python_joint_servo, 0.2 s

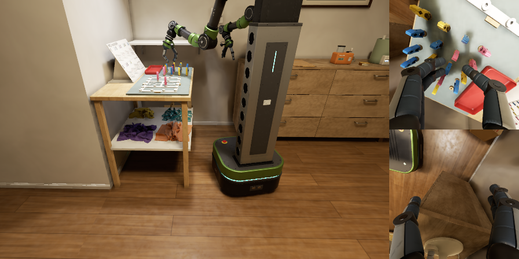R joints -23 55 21 -1 -116 4, 618 1 867, 2 -6 -100, 94 35 0, 126, tips 0 -75 146, 12 74 147, -12 74 147. L joints 35 14 95 -30 -95 -120, 449 531 887, 1 -13 -99, -22 97 -13, 31, tips 0 24 145, 12 -24 147, -12 -24 147. Torso joints 657. Base. Camera -1268 636 1188, 87 -15 -48, -17 -99 0
right.servo_j([-0.409, 0.952, 0.373, -0.018, -2.023, 0.075])
right.gripper.move(0.126)
right.move_thumb(0.000, -0.075, 0.146)
right.move_index(0.012, 0.074, 0.147)
right.move_middle(-0.012, 0.074, 0.147)
left.servo_j([0.615, 0.249, 1.649, -0.531, -1.656, -2.087])
left.gripper.move(0.031)
left.move_thumb(0.000, 0.024, 0.145)
left.move_index(0.012, -0.024, 0.147)
left.move_middle(-0.012, -0.024, 0.147)
torso.move(0.657)
base.move(0.000, 0.000, 0.000)

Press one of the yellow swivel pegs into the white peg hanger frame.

left.servo_j([0.509, 0.381, 1.458, -0.556, -1.644, -1.961])
left.move_thumb(0.000, 0.025, 0.145)
